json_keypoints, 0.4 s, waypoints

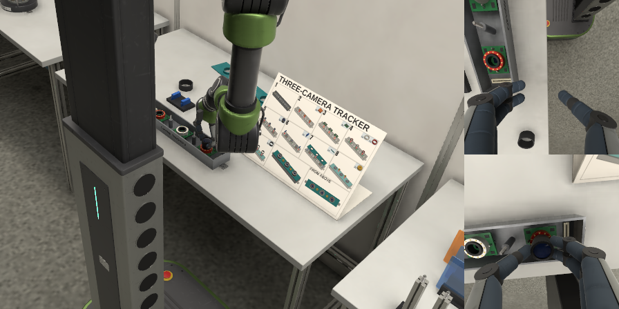R 312 119 61, -1 -2 -100, 0 -100 2, 27, tips 0 -23 144, 12 21 146, -12 21 146. L 208 417 101, 0 0 -100, -99 13 0, 52, tips 0 35 145, 12 -34 146, -12 -34 147. Base. Camera -642 -856 1123, 58 52 -63, 71 -70 8
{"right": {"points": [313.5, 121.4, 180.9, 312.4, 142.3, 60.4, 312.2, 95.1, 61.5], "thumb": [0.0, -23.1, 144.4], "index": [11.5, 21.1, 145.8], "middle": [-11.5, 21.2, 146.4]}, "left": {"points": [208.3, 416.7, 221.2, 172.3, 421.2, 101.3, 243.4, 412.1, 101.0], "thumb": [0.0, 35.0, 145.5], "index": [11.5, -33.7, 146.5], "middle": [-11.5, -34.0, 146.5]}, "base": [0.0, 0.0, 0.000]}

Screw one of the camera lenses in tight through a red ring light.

{"right": {"points": [312.4, 119.6, 181.3, 318.1, 135.8, 61.4, 307.4, 104.3, 61.3], "thumb": [0.0, -14.4, 141.9], "index": [11.5, 15.6, 144.2], "middle": [-11.5, 13.6, 144.3]}, "left": {"points": [207.5, 415.8, 221.5, 171.1, 421.0, 101.6, 243.3, 411.8, 101.4], "thumb": [0.0, 35.2, 145.5], "index": [11.5, -33.6, 146.5], "middle": [-11.5, -34.0, 146.7]}, "base": [-0.2, -0.2, 0.000]}
